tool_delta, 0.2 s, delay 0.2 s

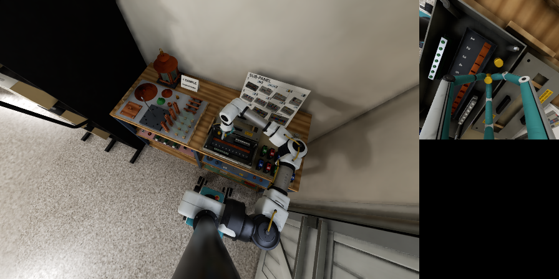R 108 926 407, 3 100 2, 39 -3 92, 13, tips 0 -14 197, 9 6 197, -12 7 198. Base. Camera 989, 0 93 37, 100 0 0

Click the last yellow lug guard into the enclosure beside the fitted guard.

R500499511500500500502t500519493i474484486m527484487
